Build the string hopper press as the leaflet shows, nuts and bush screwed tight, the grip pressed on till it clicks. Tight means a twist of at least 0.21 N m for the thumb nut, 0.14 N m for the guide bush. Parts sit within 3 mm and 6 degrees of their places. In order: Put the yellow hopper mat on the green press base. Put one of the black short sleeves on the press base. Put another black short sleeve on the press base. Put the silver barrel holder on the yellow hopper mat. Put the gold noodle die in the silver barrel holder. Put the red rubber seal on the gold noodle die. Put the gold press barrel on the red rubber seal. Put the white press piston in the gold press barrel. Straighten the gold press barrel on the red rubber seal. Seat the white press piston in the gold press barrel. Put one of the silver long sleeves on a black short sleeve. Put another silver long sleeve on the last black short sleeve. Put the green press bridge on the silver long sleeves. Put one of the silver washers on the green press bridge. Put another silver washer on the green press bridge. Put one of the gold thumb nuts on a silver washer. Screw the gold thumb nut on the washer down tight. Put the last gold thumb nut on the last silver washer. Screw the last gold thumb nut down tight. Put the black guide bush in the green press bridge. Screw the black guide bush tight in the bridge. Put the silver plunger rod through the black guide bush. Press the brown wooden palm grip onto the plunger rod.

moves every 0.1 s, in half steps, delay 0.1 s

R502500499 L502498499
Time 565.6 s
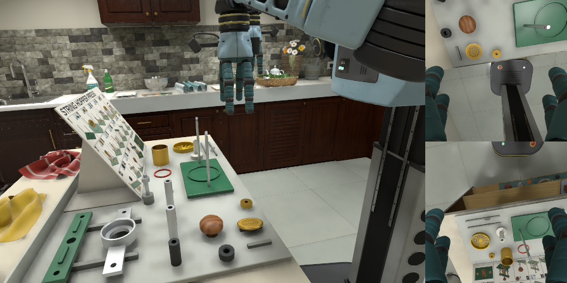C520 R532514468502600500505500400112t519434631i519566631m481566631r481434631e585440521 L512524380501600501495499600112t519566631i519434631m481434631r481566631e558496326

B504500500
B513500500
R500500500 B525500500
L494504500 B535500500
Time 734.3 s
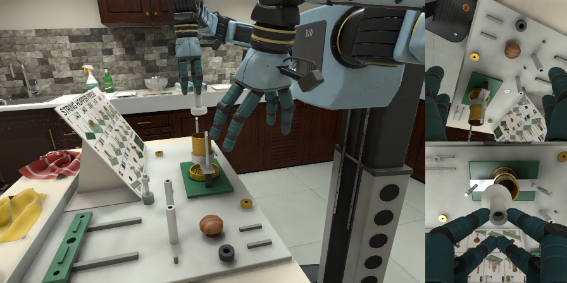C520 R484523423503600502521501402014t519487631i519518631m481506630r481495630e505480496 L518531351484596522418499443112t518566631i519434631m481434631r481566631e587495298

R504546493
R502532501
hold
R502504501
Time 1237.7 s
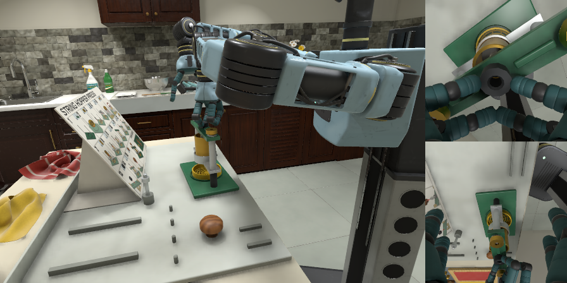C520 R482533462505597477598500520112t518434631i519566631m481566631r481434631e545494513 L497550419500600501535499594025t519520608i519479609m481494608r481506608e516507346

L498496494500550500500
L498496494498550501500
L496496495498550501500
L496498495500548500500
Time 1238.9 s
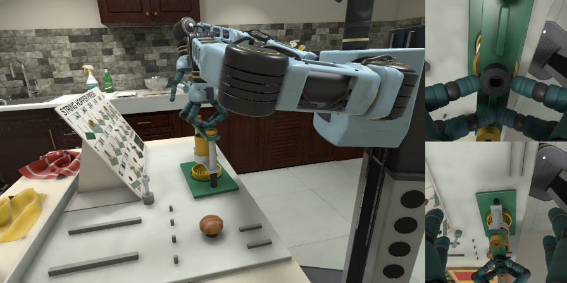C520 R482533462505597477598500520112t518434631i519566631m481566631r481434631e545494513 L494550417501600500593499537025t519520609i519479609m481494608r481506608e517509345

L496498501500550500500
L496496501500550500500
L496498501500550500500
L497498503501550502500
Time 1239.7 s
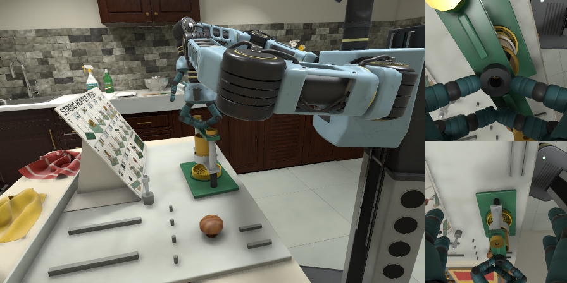C520 R481533462505597477598500520112t518434631i519566631m481566631r481434631e545494514 L491550416501600499598499480025t519520609i519479609m481494608r481506608e516511345

L497498505500550500500
L497498505500550500500e498496507
L497498505500550500500
L497496505501550502500
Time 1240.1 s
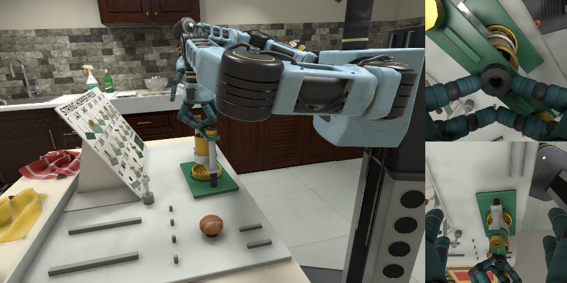C520 R481533462505597477598500520112t518434631i519566631m481566631r481434631e545493514 L490550417501600499587499450025t519520609i519479609m481494608r481506608e516511346

L500496506501550502500
L500498506500548500500
L500498506500548500500
L500498506500546500500
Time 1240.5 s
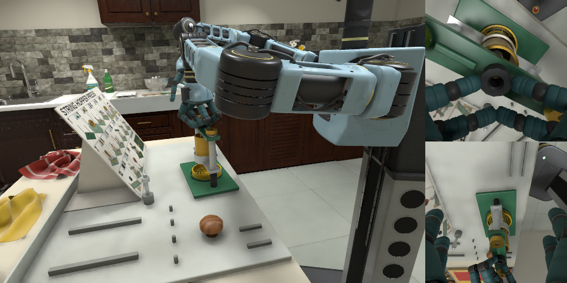C520 R481533463505597477598500520112t518434631i519566631m481566631r481434631e545493514 L489550418500600499571499430025t519520609i519479609m481494608r481506608e515511347

L502496506500534500500
hold
hold
hold
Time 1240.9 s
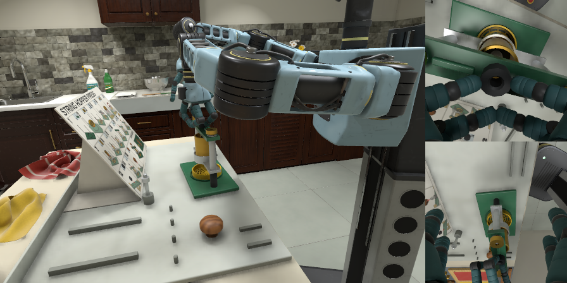C520 R481533462505597477598500520112t518434631i519566631m481566631r481434631e545493514 L489550419500600498555499416025t519520609i519479609m481494608r481506608e515511348

hold
Lt500499500i500504498m500502499r500498499
Lt500499500i500499500m500500501r500500501
Lt500502500i500498500m500498500r500502500
Lt500504500i500496500m500496500r500504500
Lt500508504i500493503m500484500r500516500
Li500491506m500482503r500518503
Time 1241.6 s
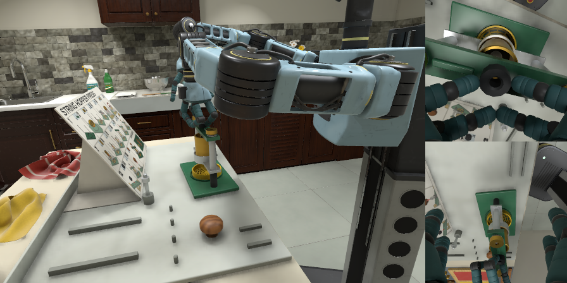C520 R482533462505597477598500520112t518434631i519566631m481566631r481434631e545493514 L489550419500600499554499416029t519522609i519477610m481492608r481508608e515511348

Lt500502501i500495503
Lt500501500i500496503m500491502r500508502
hold
Li500496502r500502500
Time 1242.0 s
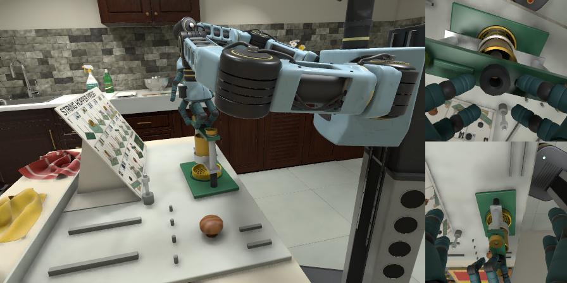C520 R482533462505597477598500520112t518434631i519566631m481566631r481434631e545493514 L489549419500600499554499416038t519527612i519473612m481475611r481525611e515511348

L502502499500492500500
L503500497500476500500
L507496494498452501500i500495503
L510494493498426501500
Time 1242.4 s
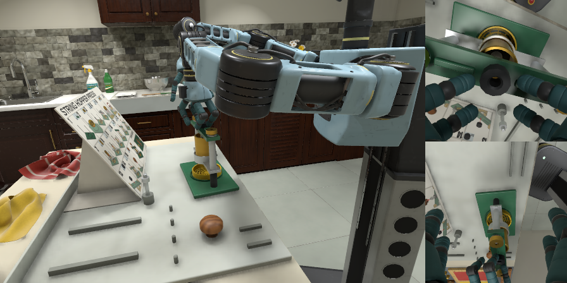C520 R482533463505597477598500520112t518434631i519566631m481566631r481434631e545493514 L489549419500600499558500418039t519527612i519472612m481473611r481527611e515511348

L514492492498410501500i500499500
L516494491500402500500i500503497
L519496493500400500500i500504497
L517498495500398500500e506490490
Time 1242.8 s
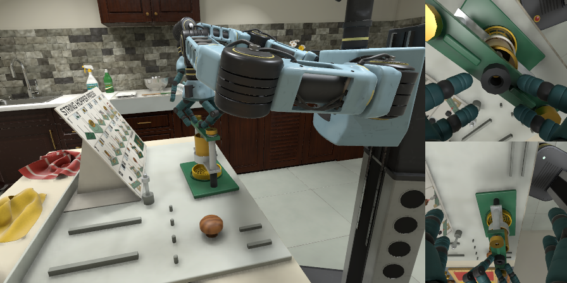C520 R482533463505597477598500520112t518434631i519566631m481566631r481434631e545493514 L491548417500600499592499460040t519527612i519471613m481473611r481527611e516510346

L518500499500398500500
L519500501500398500500
L519498503500400500500
L518498503500400500500
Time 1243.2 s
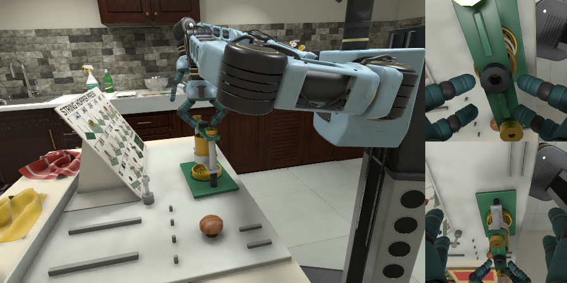C520 R482533463505597477598500520112t518434631i519566631m481566631r481434631e545494513 L493548417501600499599499511038t519527612i519473612m481473611r481527611e516509345

L516498506501398502500
L515498510501398502500
L514498513500398500500
L513500515502400499500e499488511
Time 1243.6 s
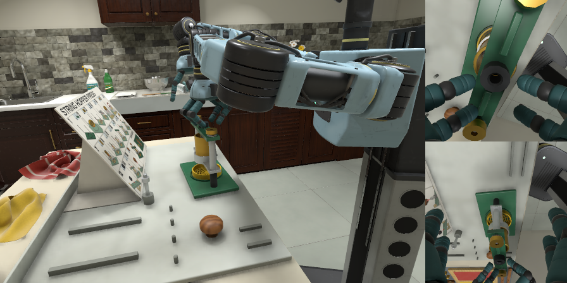C520 R482533462505597477598500520112t518434631i519566631m481566631r481434631e545494513 L495548417501600499576500565038t519527612i519473612m481473611r481527611e517507345

L509500516500400500500
L506500515500400500500
L504498515500398500500
L502500516501398502500
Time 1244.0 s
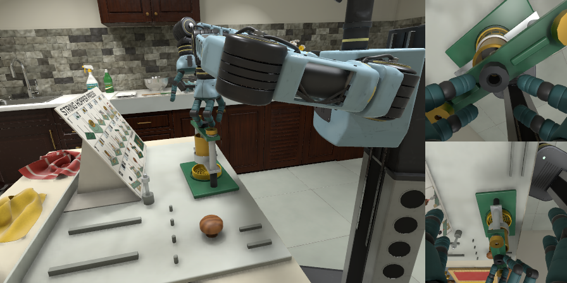C520 R482533463505597477598500520112t518434631i519566631m481566631r481434631e545494513 L497548420501600500527500596038t519527612i519473612m481473611r481527611e516505347

L500500516501398502500
L498498515501400502500
L496498514500400500500
L496498514500400500500e500484515
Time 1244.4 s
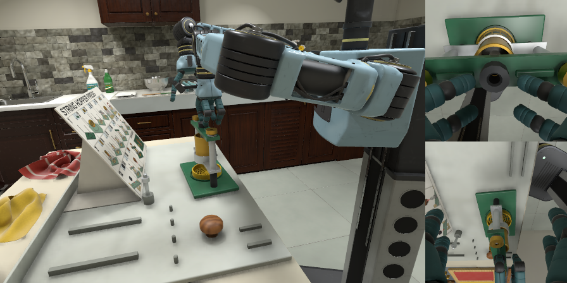C520 R482533463505597477598500520112t518434631i519566631m481566631r481434631e545494513 L497548422500600501468499595038t519527612i519473612m481473611r481527611e516504350

L493500512500398500500
L491500511501398502500
L488500508501398502500
L487498504501400502500
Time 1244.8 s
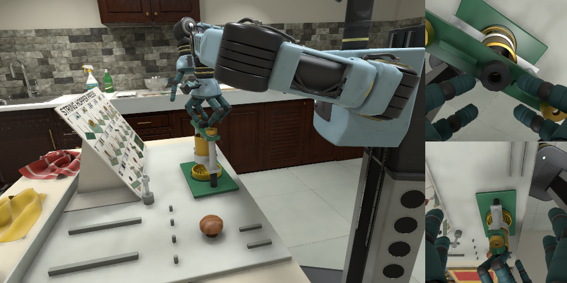C520 R482533463505597477598500520112t518434631i519566631m481566631r481434631e545493514 L495548425500600500416499554038t519527612i519473612m481473611r481527611e516501352

L486498502502400499500
L485498500502400499500
L485500498500398500500
L486498496500398500500
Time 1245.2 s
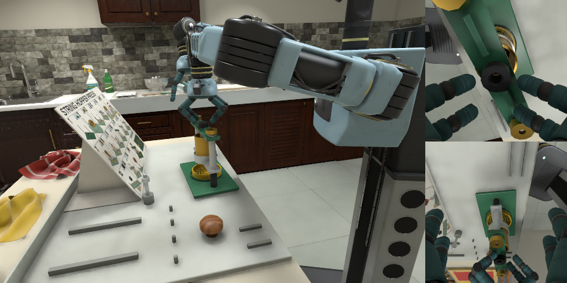C520 R482533463505597477598500520112t518434631i519566631m481566631r481434631e545493514 L493548425499600501400499506038t519527612i519473612m481473611r481527611e516500353

L488498495500400500500
L490498493501400502500e504486501
L489498491501400502500
L490498486501398502500
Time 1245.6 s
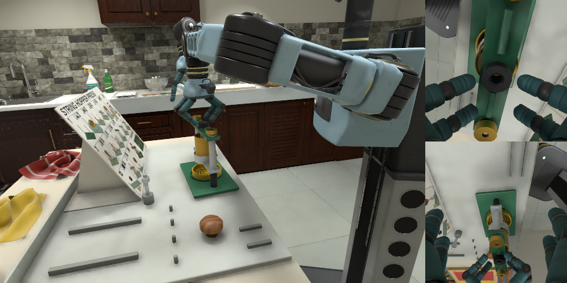C520 R482533463505597477598500520112t518434631i519566631m481566631r481434631e545493514 L491548425499600500414499449038t519527612i519473612m481473611r481527611e517499353

L492500486500404500500
L496500487500414500500
L497500488500430500500
L500500492500448500500
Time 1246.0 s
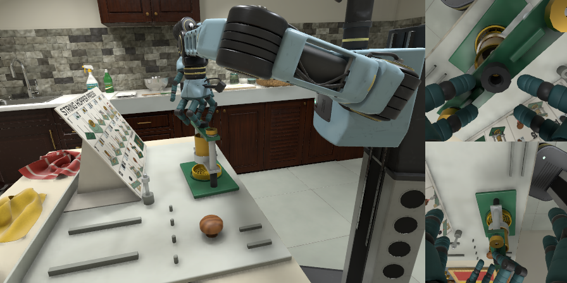C520 R482533463505597477598500520112t518434631i519566631m481566631r481434631e545494514 L489548423499600500455499411038t519527612i519473612m481473611r481527611e518497352

L500500494500466500500
hold
L502498499
L502498499500498500500
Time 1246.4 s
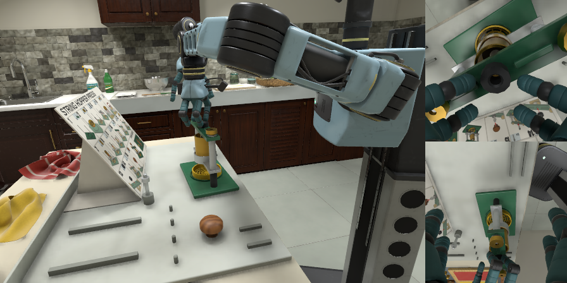C520 R482533463505597477598500520112t518434631i519566631m481566631r481434631e545494514 L488549422499600499479499402038t519527612i519473612m481473611r481527611e518496351

hold
hold
L502502499m500501500
L502506499t500497499i500504499m500504499r500496499
L502508499t500498498i500502498m500501498r500499498
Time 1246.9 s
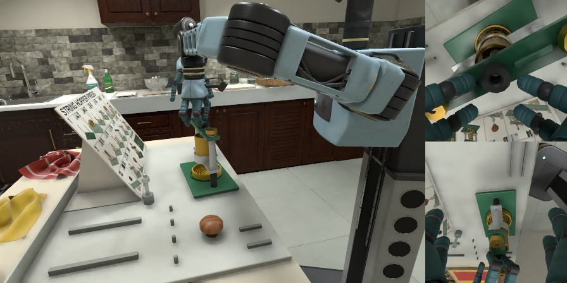C520 R482533463505597477598500520112t518434631i519566631m481566631r481434631e545494514 L488549422499600499479499402038t519527612i519473612m481473611r481527611e518496351

L502506499t500498499i500502499m500502499r500498499
L502504499t500500499i500500499m500499499r500501499
hold
Lt500497499i500502499m500503499r500497499
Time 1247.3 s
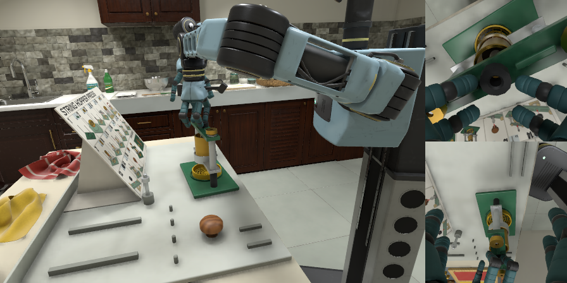C520 R482533463505597477598500520112t518434631i519566631m481566631r481434631e545494514 L488550422499600499479499402034t519525610i519475610m481475610r481525610e518497351

Lt500496499i500503499m500504499r500496499
Lt500496499m500504499r500496499
Lt500495500i500506500m500505500r500495500
Lt500495500m500505500r500495500
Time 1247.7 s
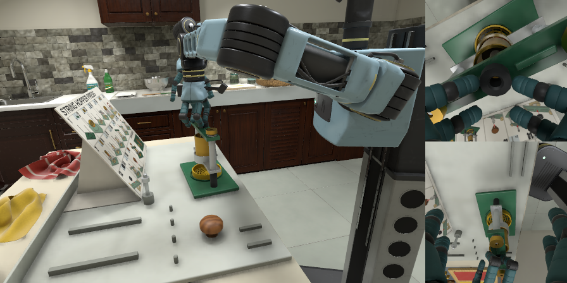C520 R482533463505597477598500520112t518434631i519566631m481566631r481434631e545494514 L488550422499600499479499402027t519521609i519478610m481479609r481521609e518497351

Lt500501500i500500499m500505500r500495500
Lm500505500r500495500
Lt500501499m500505500r500495500
Lm500505500r500495500
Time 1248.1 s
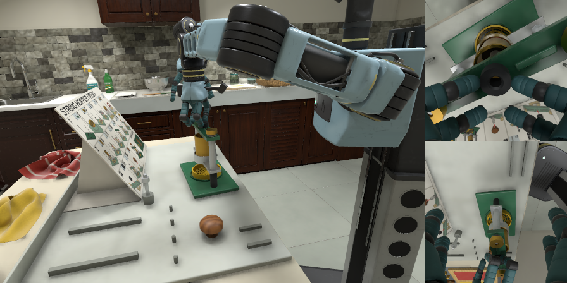C520 R482533463505597477598500520112t518434631i519566631m481566631r481434631e545494514 L488550422499600499479499402028t519522609i519477609m481485609r481515609e518497351

Lm500505500r500495500
Lm500505500r500495500
Lm500505500r500495500
Lm500505500r500495500
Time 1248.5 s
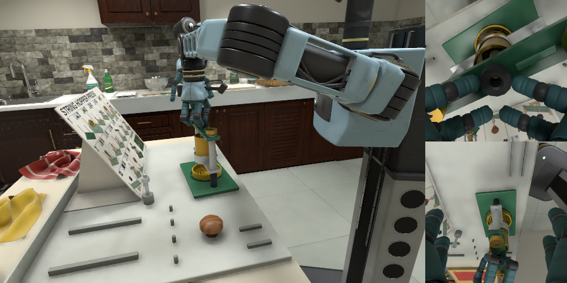C520 R482533463505597477598500520112t518434631i519566631m481566631r481434631e545494514 L488550422499600499479499402028t519522609i519477609m481490609r481510609e518497351

Lm500505500r500495500
Li500502499m500500499r500500499
Lt500497499i500504498m500502498r500498498
Lt500496498i500506497m500503496r500497496
Lm500503497r500497497
Li500506498m500503498r500496498
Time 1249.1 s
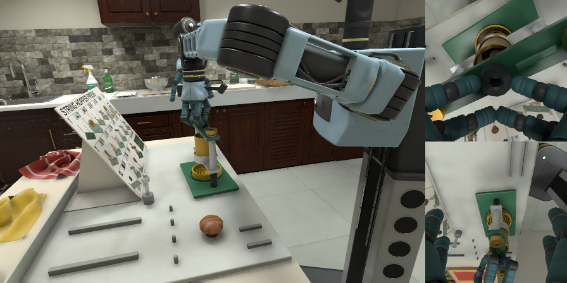C520 R482533463505597477598500520112t518434631i519566631m481566631r481434631e545494514 L488550422499600499479499402025t519520609i519479609m481493608r481506608e518497351

hold
Lt500497499
Lr500497498
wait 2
L502498501500516500500
L504498505500532500500
L504498507500546500500
L505498509500548500500
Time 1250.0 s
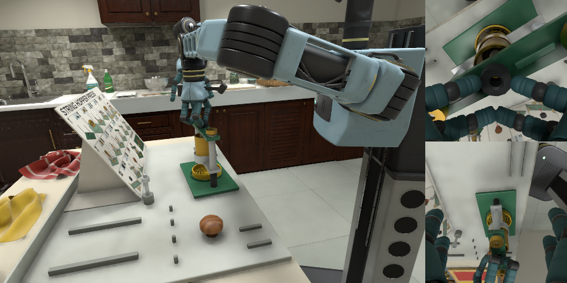C520 R482533463505597477598500520112t518434631i519566631m481566631r481434631e545494514 L488550422499600499472499404025t519520609i519479609m481493608r481506608e518497351

L505500509500550500500
L506500507500550500500
L506500507500550500500
L506498507500548500500
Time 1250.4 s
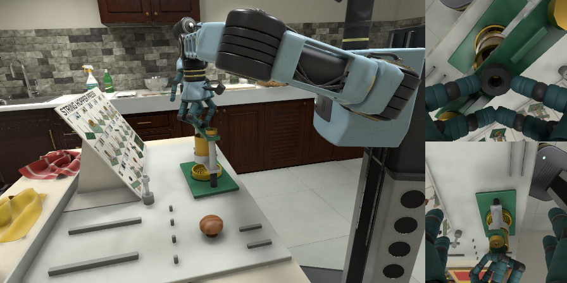C520 R482533462505597477598500520112t518434631i519566631m481566631r481434631e545494514 L489550424499600500446499416025t519520609i519479609m481493608r481506608e517498352

L506498507500548500500
L506498507500548500500
L508500506500550500500
L507500504500550500500e499500504
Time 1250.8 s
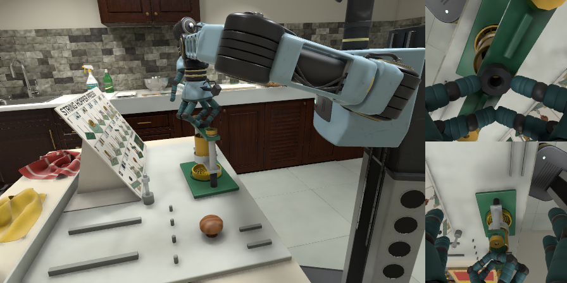C520 R482533462505597477598500520112t518434631i519566631m481566631r481434631e545494513 L490550425499600500422499437025t519520609i519479609m481493608r481506608e516499353

L507500504500550500500
L507500504500548500500
L509498504500548500500
L509498504500548500500
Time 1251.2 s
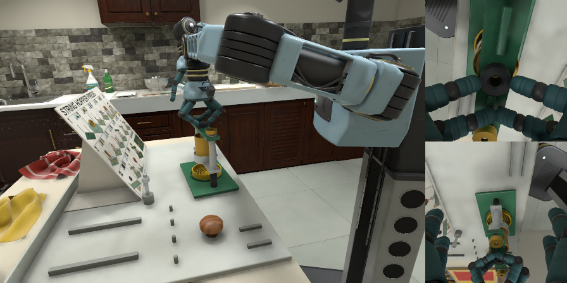C520 R482533463505597477598500520112t518434631i519566631m481566631r481434631e545494513 L491550425499600500407499462025t519520609i519479609m481493608r481506608e516499353

L509500504500550500500
L509500502500550500500
L509498502500550500500
L509498502500548500500
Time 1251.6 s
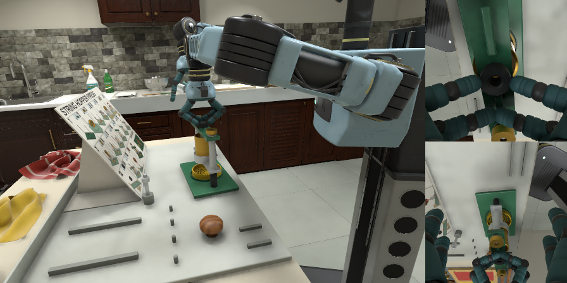C520 R482533462505597477598500520112t518434631i519566631m481566631r481434631e545494513 L492550425499600501401499487025t519520609i519479609m481493608r481506608e516500353

L508498500500548500500
L508498500500550500500
L508498500498550501500
L510498497498550501500
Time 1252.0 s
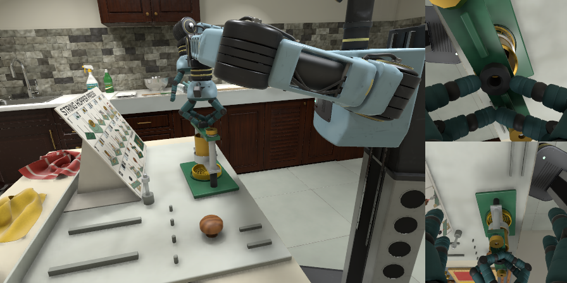C520 R482533462505597477598500520112t518434631i519566631m481566631r481434631e545494513 L493550425499600501401499515025t519520609i519478610m481493608r481506608e516501353

L510500497500548500500
L510500497500548500500
L508500498500550500500
L507500496499550498500
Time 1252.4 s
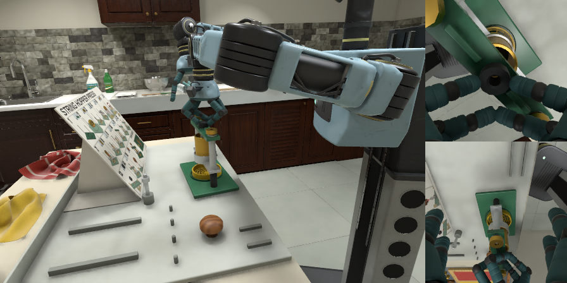C520 R482533463505597477598500520112t518434631i519566631m481566631r481434631e545494513 L494550425499600501410499543025t519520609i519478610m481493608r481506608e516502352

L507498496499550498500
L509498495500550500500
L509500493500550500500t500498499i500506496
L509500493500550500500
